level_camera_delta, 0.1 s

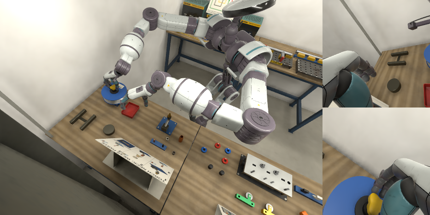R -324 862 825, 0 100 2, -89 -1 45, 50, tips 21 21 153, 34 90 155, 9 92 155. L -110 715 543, -13 99 -3, 97 13 18, 111, tips 21 8 153, 30 -124 155, 5 -124 155. Base. Camera 1000, 5 80 59, 100 -6 0

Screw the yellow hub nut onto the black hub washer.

R500500500498441500493t500506500i500496500m500495500 L500500500500500500501t499500500i500499500m500500500 B500500500
